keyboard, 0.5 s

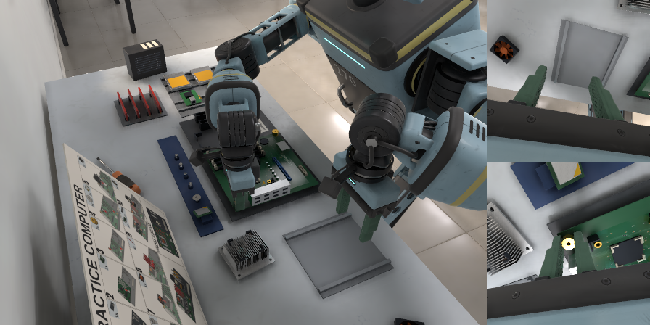R -24 689 642, 0 100 1, -23 -1 97, 16. L 184 559 472, 0 100 0, -40 0 91, 60. Base. Camera 732, -1 66 75, 100 2 0

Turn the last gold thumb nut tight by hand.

R> r1 k1 e55 x5
